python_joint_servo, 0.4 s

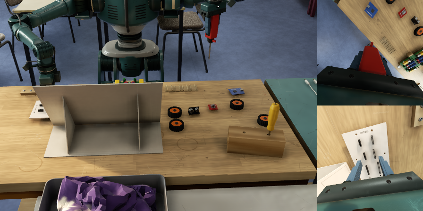R joints 77 51 -80 87 -98 89 -56, 513 -298 71, -1 0 -100, -100 -3 1, 50. L joints 42 96 -13 128 -67 109 74, 275 376 263, 0 0 -100, 58 -81 0, 42. Torso joints 406. Base. Camera 1806 93 844, -84 3 -54, 3 100 0
right.servo_j([1.341, 0.882, -1.397, 1.510, -1.711, 1.561, -0.979])
right.gripper.move(0.050)
left.servo_j([0.735, 1.680, -0.234, 2.231, -1.177, 1.908, 1.300])
left.gripper.move(0.042)
torso.move(0.406)
base.move(0.000, 0.000, 0.000)

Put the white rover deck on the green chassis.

right.servo_j([1.308, 0.876, -1.407, 1.498, -1.732, 1.520, -0.987])
left.servo_j([0.736, 1.680, -0.231, 2.231, -1.175, 1.911, 1.301])
left.gripper.move(0.032)
